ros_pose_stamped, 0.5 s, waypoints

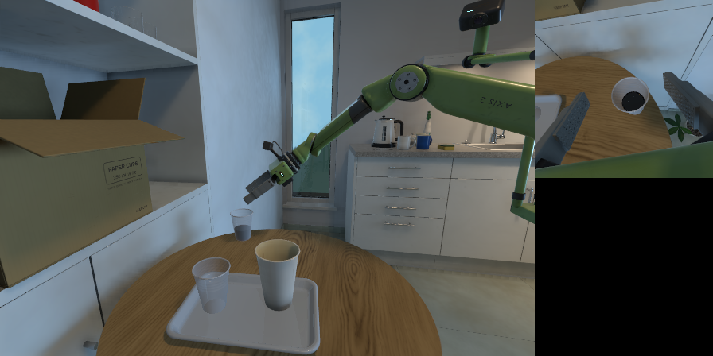R 660 -211 925, 78 21 -59, 26 -97 0, 104. Camera 439 469 1130, 23 -95 -22, -97 -23 -3
pose: {position: {x: 0.6604, y: -0.2108, z: 0.9247}, orientation: {x: -0.883, y: -0.116, z: -0.451, w: 0.058}}
gripper: {position: 0.1038}

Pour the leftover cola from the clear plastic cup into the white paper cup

pose: {position: {x: 0.6815, y: -0.2068, z: 0.8765}, orientation: {x: -0.883, y: -0.116, z: -0.451, w: 0.058}}
gripper: {position: 0.0939}
